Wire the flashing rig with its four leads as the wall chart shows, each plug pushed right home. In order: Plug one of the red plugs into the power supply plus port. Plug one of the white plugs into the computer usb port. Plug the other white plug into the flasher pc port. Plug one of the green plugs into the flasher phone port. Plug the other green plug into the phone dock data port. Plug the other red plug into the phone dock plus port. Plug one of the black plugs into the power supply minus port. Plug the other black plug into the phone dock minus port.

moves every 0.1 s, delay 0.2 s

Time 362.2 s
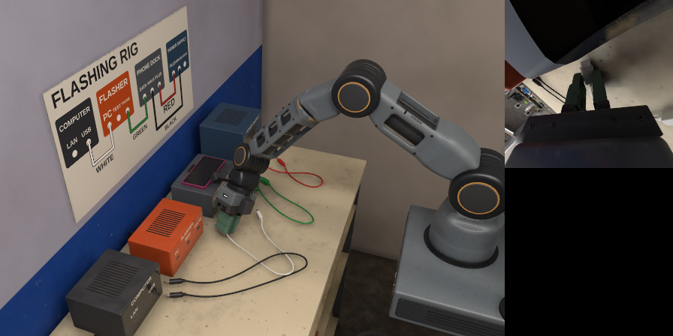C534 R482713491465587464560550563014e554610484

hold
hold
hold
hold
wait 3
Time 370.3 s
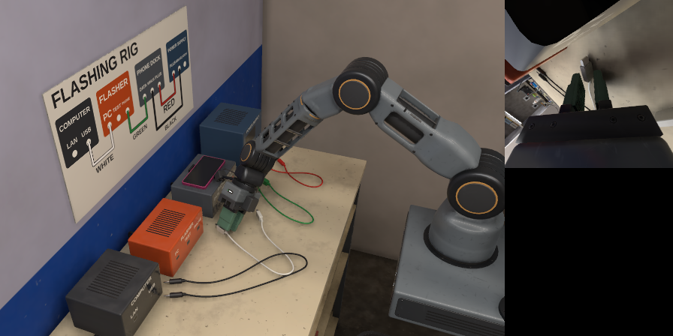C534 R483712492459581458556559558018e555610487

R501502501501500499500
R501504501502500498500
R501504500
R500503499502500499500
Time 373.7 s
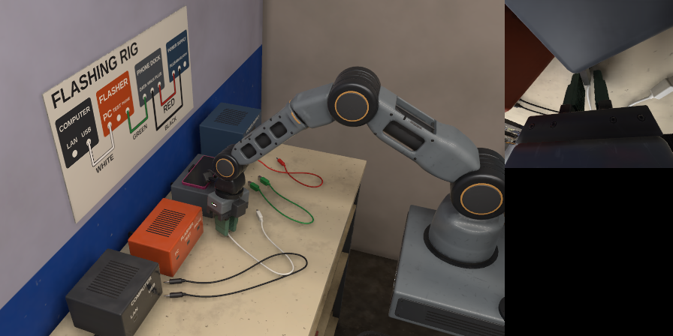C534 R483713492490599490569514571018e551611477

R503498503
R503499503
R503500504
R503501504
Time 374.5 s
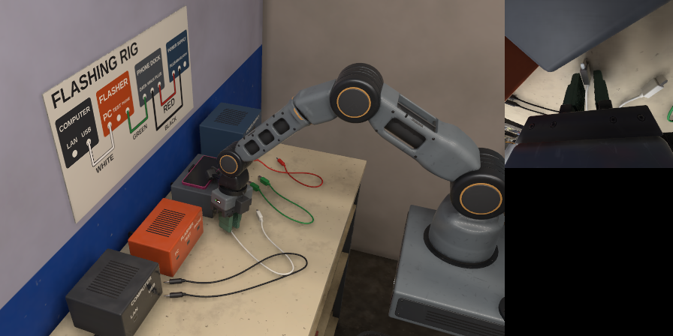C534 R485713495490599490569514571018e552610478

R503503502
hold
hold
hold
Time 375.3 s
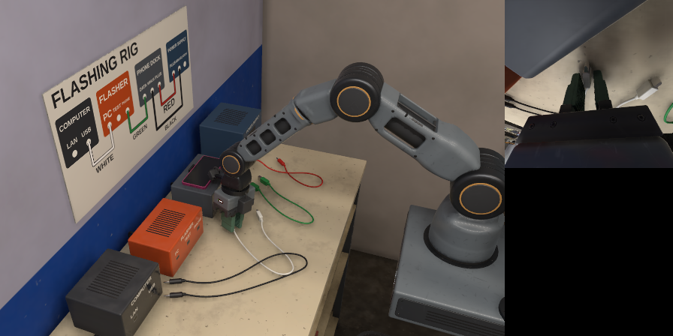C534 R486714496492599492570511570018e552610478

R501499499506504494500
R500499499504503497500
hold
hold
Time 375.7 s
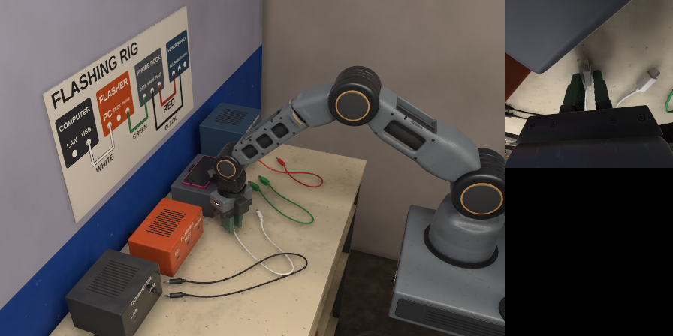C534 R486713495499600499574501567018e550611476

R500500500500500499500
R500500500500500499482
R500500500500500500500
hold
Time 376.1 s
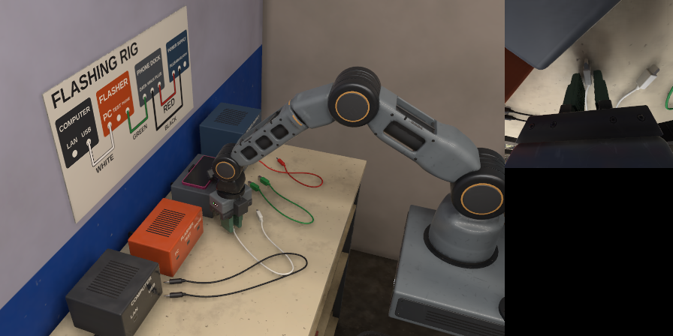C534 R486713495500600500575500566018e550611476

hold
hold
hold
hold
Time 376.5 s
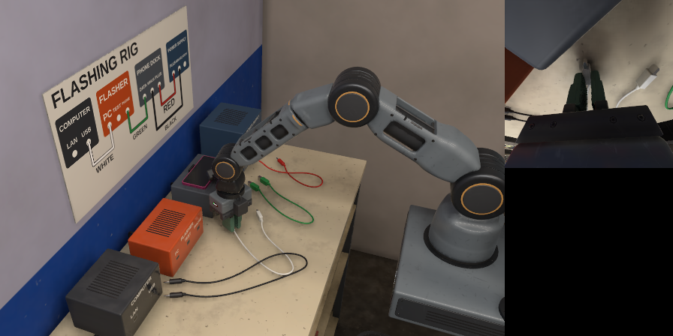C534 R486713495500600500575500566009e550611476

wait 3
R500500499501499499500
R500499497503497497500
R500499493506494494500
R499498489509492492500
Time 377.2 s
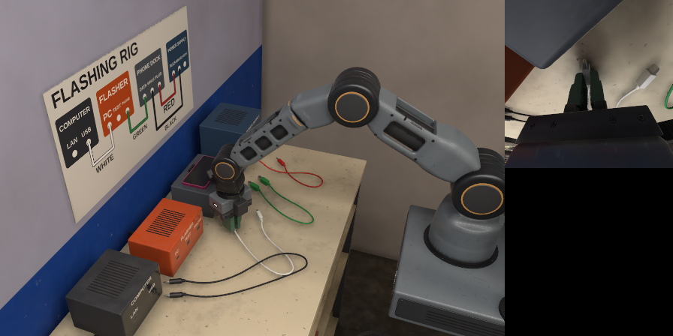C534 R486713494503600503573496569009e550611475

R499498487511492490500
R498498486512491489500
R498499486513491489500
R498499486513492490500
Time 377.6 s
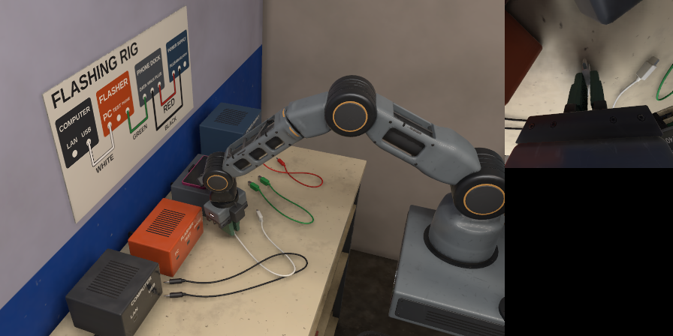C534 R485712489516597520561474575009e547614469

R498500486514492490500
R497500486515492490500
R496501485515493490500
R496502485515493491500
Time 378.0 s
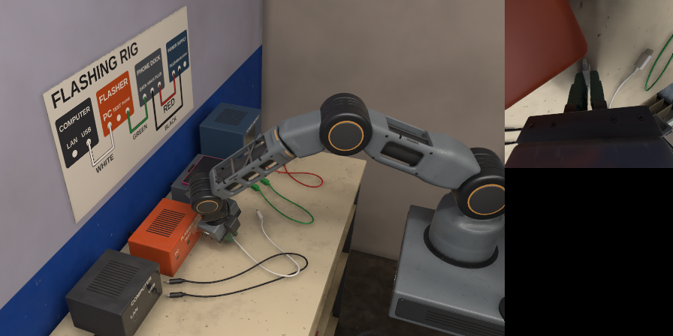C534 R484712483526587542547451573009e543621460

R496503486514494492500
R497502489512495493500
R498502493508497495500
R498501495505498498500
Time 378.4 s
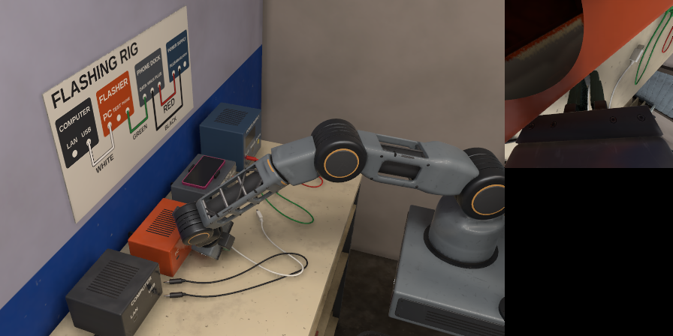C534 R483713478531575558536434566009e539631453

hold
hold
hold
R500501500500500499500
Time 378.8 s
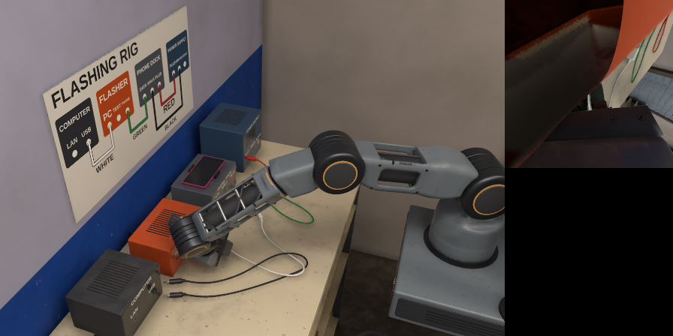C534 R482713477531572562533431564009e539633451

R500501500500500499514
R500501500500500500504
R500501499499500501500
R500501499494500503500
R498503497488500506500
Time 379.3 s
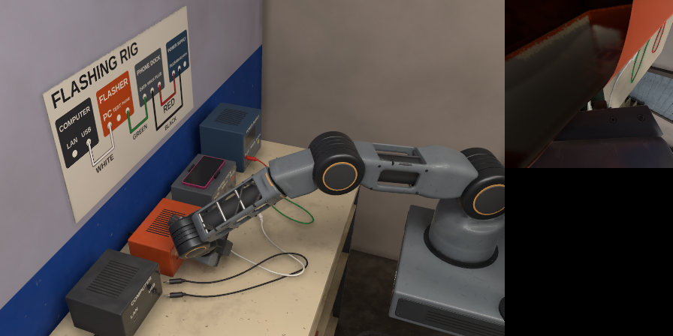C534 R483713477532572562533431564021e539633451

R498501497485500508500
R499502499484500508500
R499502498484500508500
R499503498484500508500
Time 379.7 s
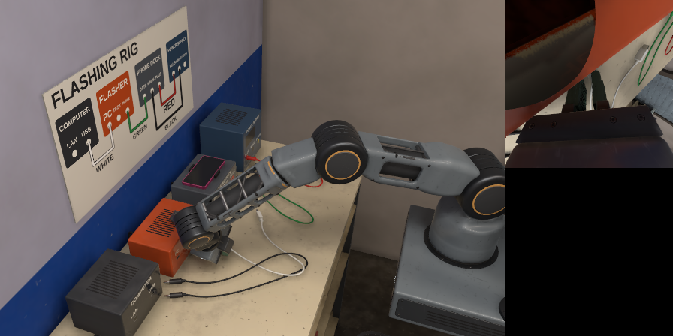C534 R482713476525584549538445574013e541625454

R499503498484500508500
R499504499483500507500
R499506499484501507500
R499507498485500507500
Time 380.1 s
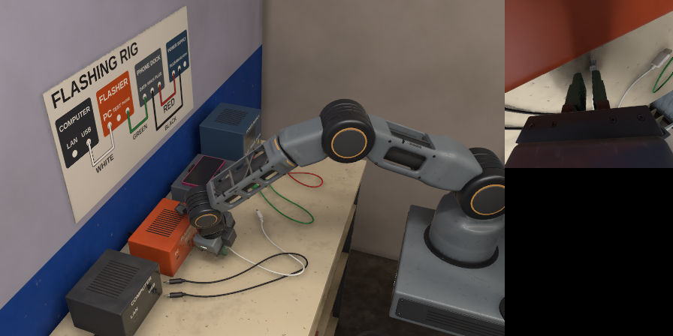C534 R481712475514595529543468584014e544617459

R499508498490500505500
R500509500
hold
hold
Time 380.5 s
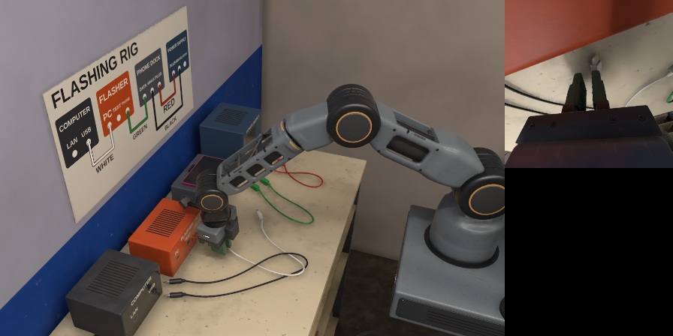C534 R481712473506599513546486588013e546613462

R502508503
R502506503
R502503503
R501500502
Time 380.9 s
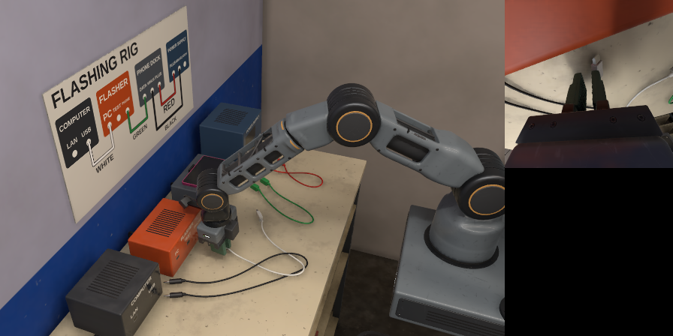C534 R481712474506599513546486588013e546613462

R500498500
hold
R500498500
R500499500
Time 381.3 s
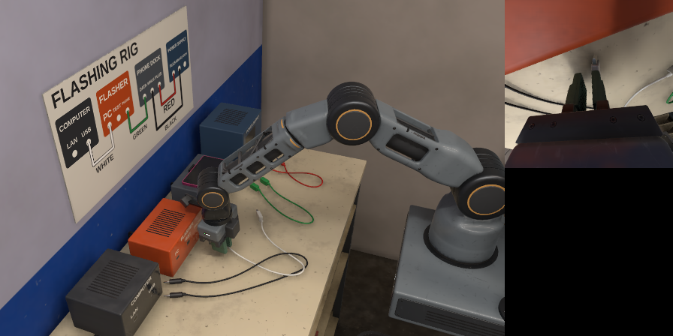C534 R481711474506599512546486588013e547613462

hold
hold
hold
R501500501498500501504
R502499502496500502500
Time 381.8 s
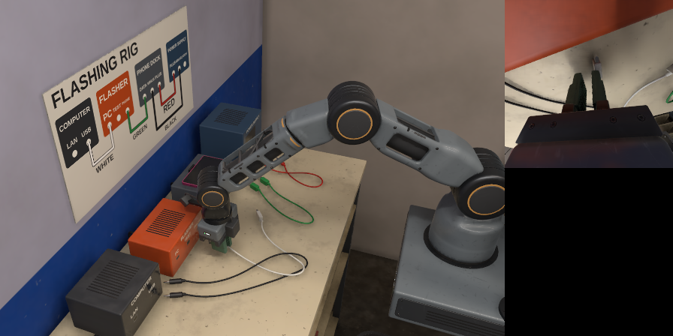C534 R481711474506599512546486588013e547612462

R502498504493500504500
R503498505489500505500
R504499506486500506500
R504500507485500507500
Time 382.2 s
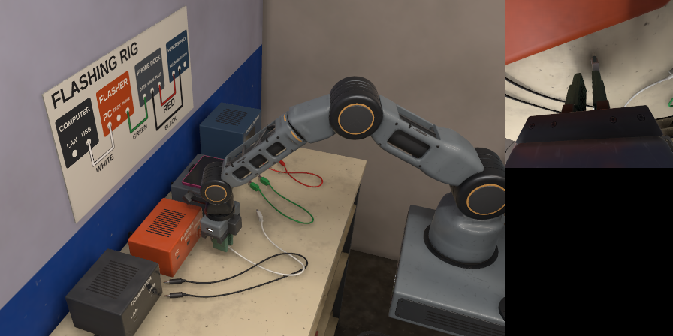C534 R482711475501600502546498589017e549610465

R503500506485500508500
R503500505485500508500
R502501505485500508500
R501502504485500507500
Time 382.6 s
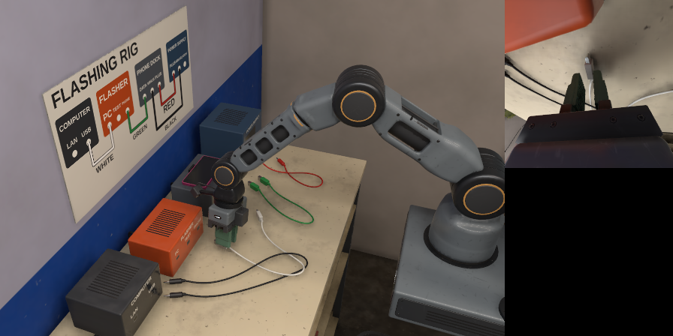C534 R484711478489597478544525586017e551607472

R501504503487500507500
R501503503489500506500
R501502502492500504500
R500502501495500502500
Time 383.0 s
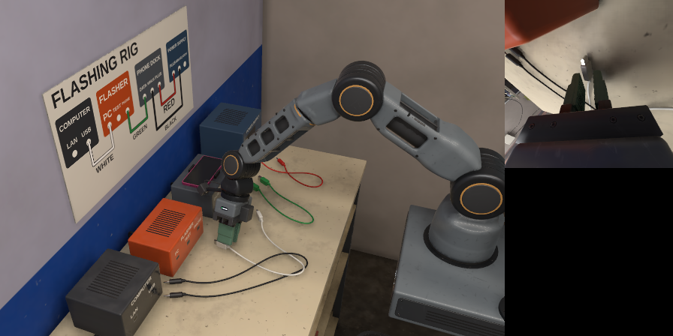C534 R484712480480590461541544580017e552608478

hold
R500500500
hold
hold
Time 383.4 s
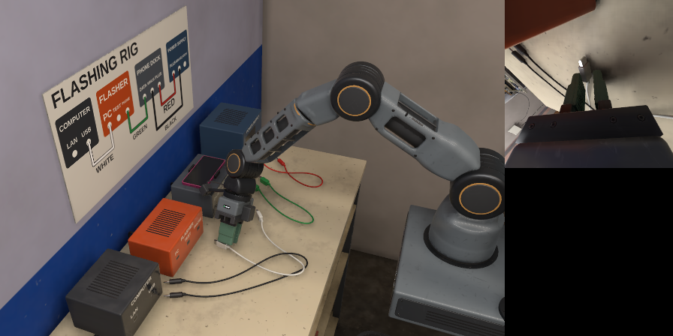C534 R484712480479588459541547579017e552609479

R500502500
R501504500
R501504500
R500503500
R499503499
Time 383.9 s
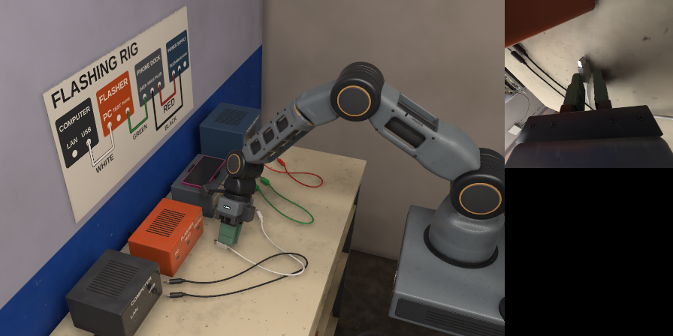C534 R484713480478588459541547579017e552610480

R499503497
R498504496500500500500
R498504496
hold
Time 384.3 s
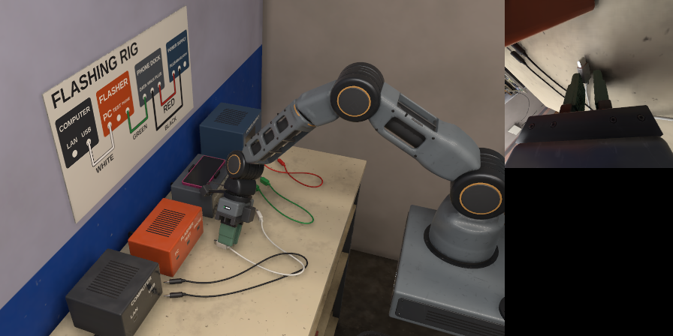C534 R484713479478588458541547578017e552610479

hold
hold
R499504498
R499505496
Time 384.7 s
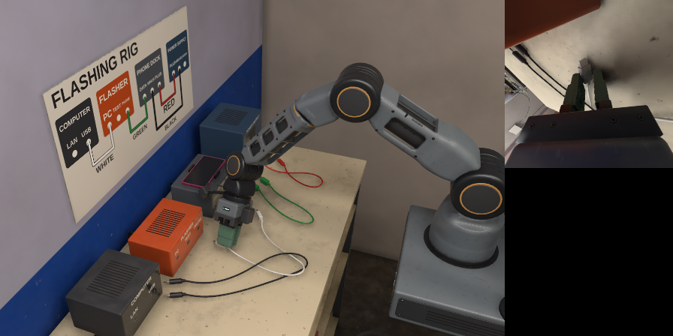C534 R483713478478588458540547578017e552610479

R499505496503500498500
R499504497506500496500
R500504498508500495500
R500503498508500495500
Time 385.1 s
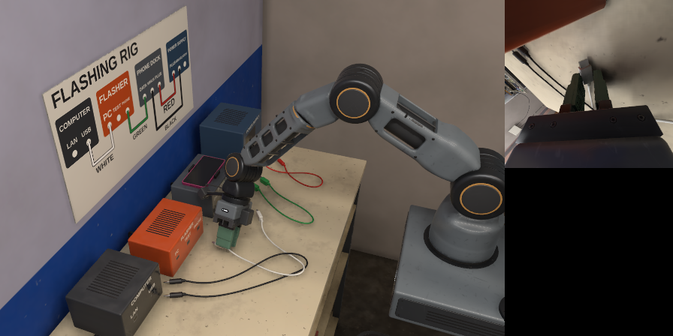C534 R483713477479589460541545579018e551610477

R499503498508500496500
R499501499507500497500
R499500499505500498500
R499500499502500499500
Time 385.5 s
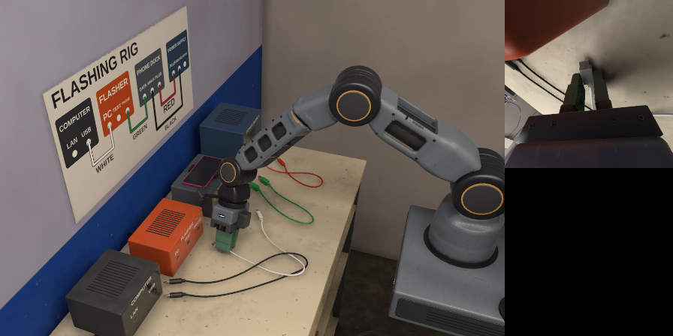C534 R482714476485595472544532584017e550610474

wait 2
R501500500500500500492
R500500500500500500492
R500500500500500500492
hold
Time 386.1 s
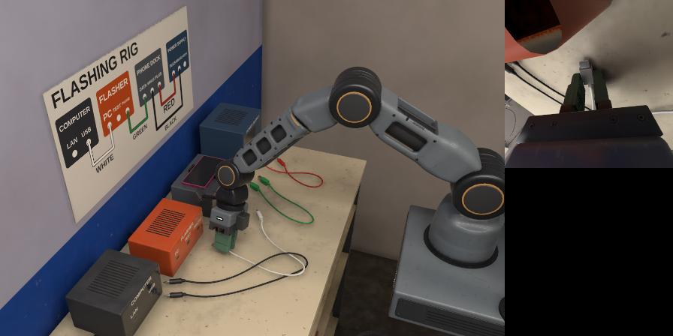C534 R482714476486595473544530585017e550610474

hold
hold
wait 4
R500495499501499499500
R500489496503499499500
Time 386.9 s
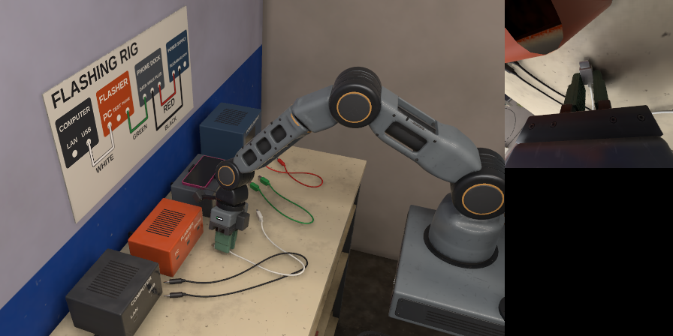C534 R482714476486595473544530585016e550610474

R499485490505498498500
R498484484506497497500
R494485475507497497500
R491487467508497497500
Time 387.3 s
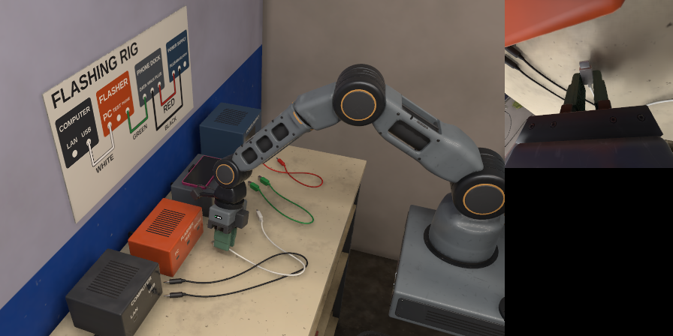C534 R482708471490597480542522588016e551607470

R490492463507497497500
R488496463506497497500
R488499464506498497500
R488500464505498498500
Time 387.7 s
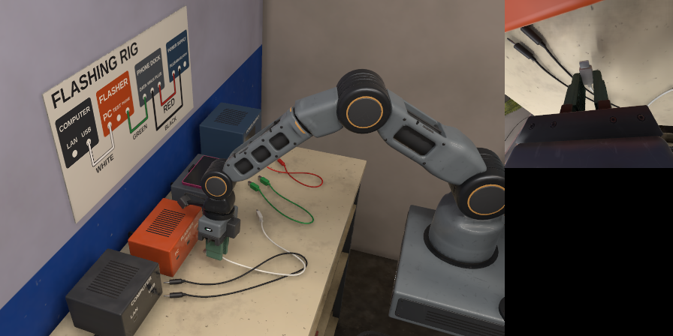C534 R477705457495599489539512591016e550607460

R486501464504498498500
R484501466504498499500
R483502467504498499500
R483501467503499499500
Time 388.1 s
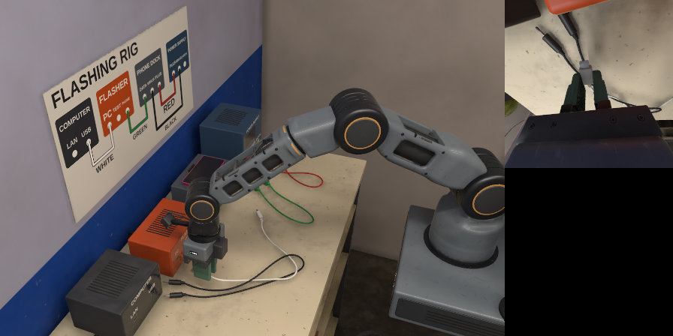C534 R470705441498600497536504593016e546614451

R484502469502499499500
R486502474
R490501482
R493500489500500500500
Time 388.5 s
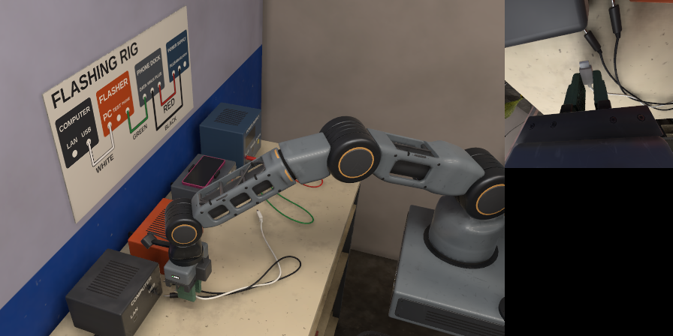C534 R465706430500600500535500594016e542625444

hold
hold
R500500500
hold
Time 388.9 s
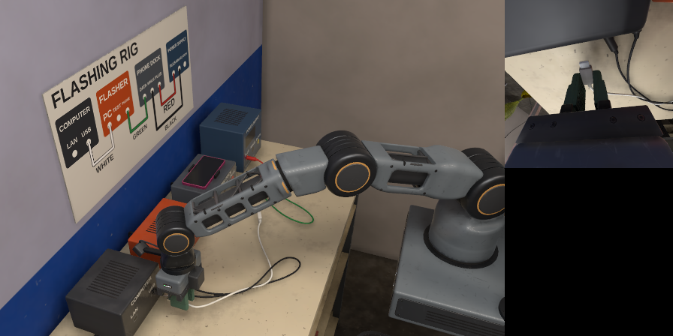C534 R463706427500600500535500594016e541628442

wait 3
R498500501
R495500502
R491500504501500499500
R487500505
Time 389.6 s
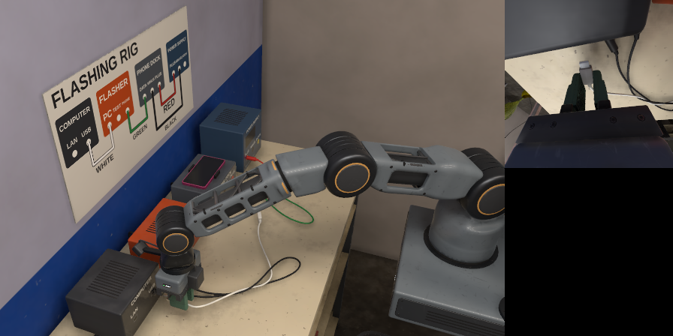C534 R462706427500600500535500594016e541630442

R485500505
R487500505
R491500504501500500500
Re499550501
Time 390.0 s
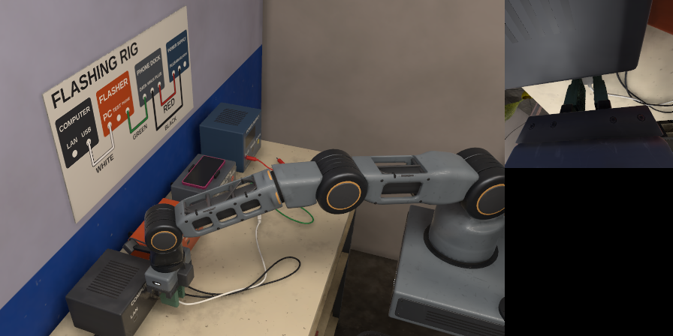C534 R456706430501600501535499594016e538643443

Re501538500
hold
R501502501
hold
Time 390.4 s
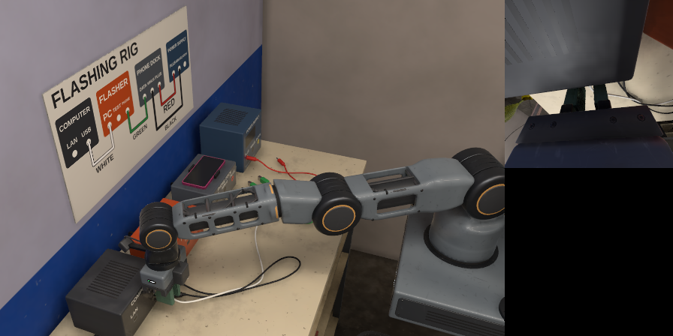C534 R455706430501600501535498594016e538657443

hold
hold
hold
Re499482500
R500500500499500499500e500476500
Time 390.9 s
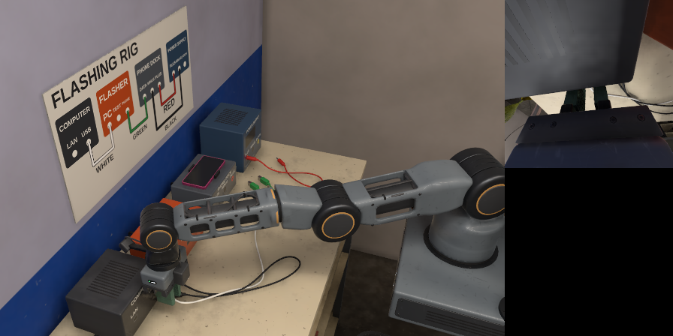C534 R455706430501600501535498594016e538657444

R500500500499500500500
R500499500
Re500505500
hold
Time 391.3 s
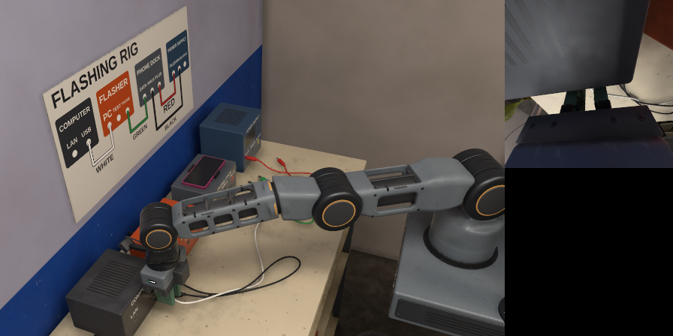C534 R455706430501600501535499594016e538649444

hold
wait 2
R500500499
R501500499
R503500498
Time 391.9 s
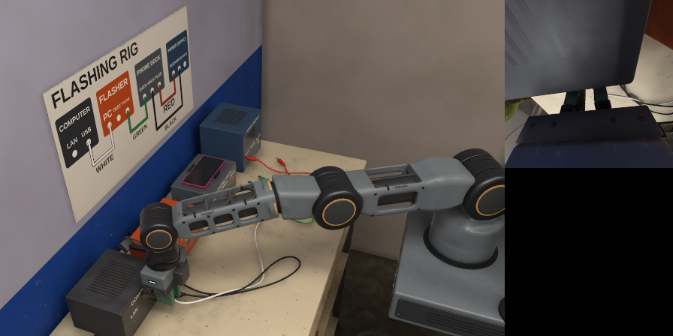C534 R455706430501600501535499594016e538649444

R506499498
R506499499
R505499500
hold
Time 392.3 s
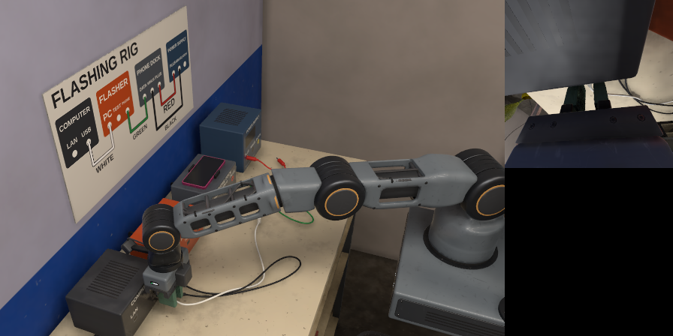C534 R457706429501600501535499594016e539641443

hold
hold
R500500500
R502500499 B502500500
R505500498 B505500500
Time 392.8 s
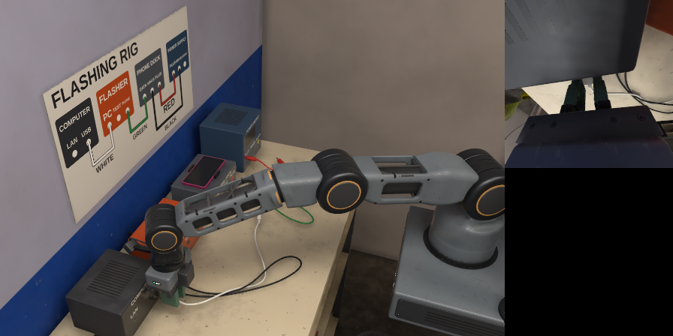C534 R458706429501600501535499594016e539639443

R507500497 B508500500
R510499497 B511500499
R512499496 B513500499
R513500496 B514500500
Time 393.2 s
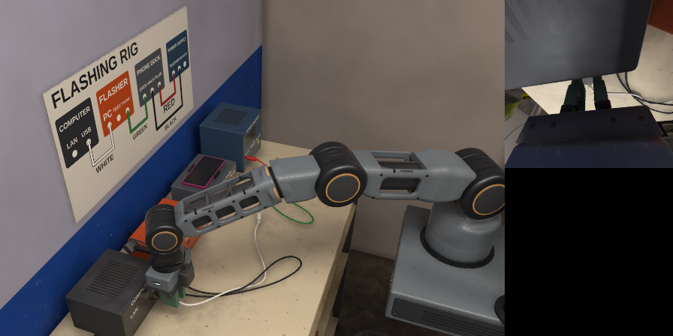C534 R458706429501600501535499594016e537633444

R513500495 B514500500
R512499495 B513500500
R510500496 B511500500
R508500497 B509500500
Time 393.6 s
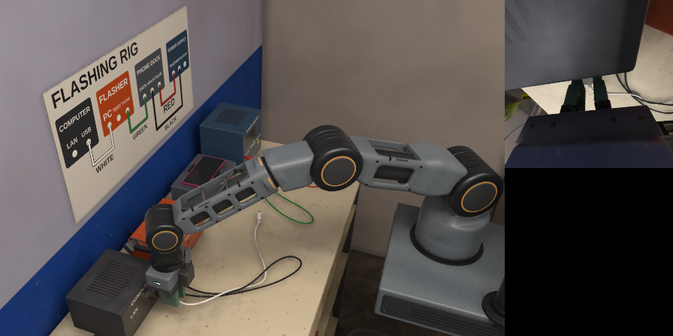C534 R457706429501600501535499594016e534625445

R505500498 B506500500
R502499500
hold
hold
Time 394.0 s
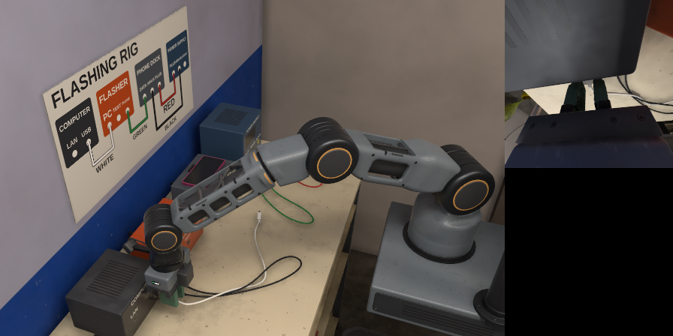C534 R457706429501600501535499594016e533623445

R500500500
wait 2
R499500500
R497500501
R495500501
